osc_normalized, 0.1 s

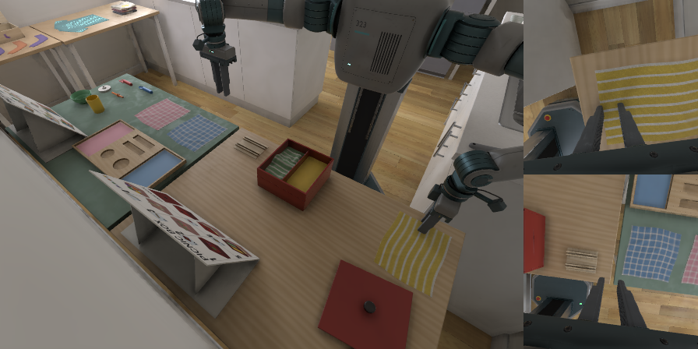R 433 -417 230, 0 0 -100, -1 -100 0, 25. L 406 382 16, 0 0 -100, 100 -2 0, 28. Base. Camera 1027 232 722, -52 -42 -75, -60 80 -3

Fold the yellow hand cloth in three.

[0.000, 0.000, 0.000, 0.000, 0.000, 0.000, 0.60, -0.001, 0.000, -0.006, 0.000, 0.000, 0.000, 0.40, 0.000, 0.000, 0.000]
